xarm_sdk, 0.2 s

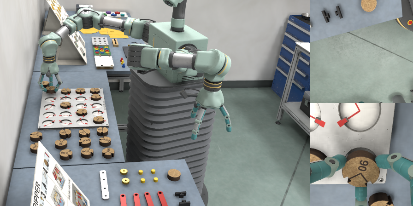R 560 -317 40, 0 0 -100, 70 -71 0, 45, tips 0 -31 146, 26 15 146, -26 15 146. L 209 570 260, 0 0 -100, 0 -100 0, 142, tips 0 82 147, 71 -41 147, -71 -41 147. Base. Camera 903 1466 932, -42 -78 -47, -90 44 8
right.set_servo_cartesian([560.3, -317.0, 39.8, -179.9, -0.3, 44.5])
right.set_gripper_position(268)
right.move_thumb(0.0, -31.1, 145.9)
right.move_index(26.3, 14.5, 145.6)
right.move_middle(-26.3, 14.7, 145.9)
left.set_servo_cartesian([208.7, 569.6, 260.5, 179.9, 0.2, 0.0])
left.set_gripper_position(850)
left.move_thumb(0.0, 82.0, 146.6)
left.move_index(71.1, -41.1, 146.5)
left.move_middle(-71.1, -41.1, 146.5)
base.move(0.0, 0.0, 0.0)

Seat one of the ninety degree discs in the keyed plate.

right.set_servo_cartesian([560.9, -317.4, 36.3, -180.0, -0.4, 44.4])
right.set_gripper_position(182)
right.move_thumb(0.0, -20.1, 142.4)
right.move_index(12.9, 6.7, 140.5)
right.move_middle(-12.3, 5.8, 139.9)
left.set_servo_cartesian([208.8, 569.7, 260.4, 180.0, 0.1, 0.0])
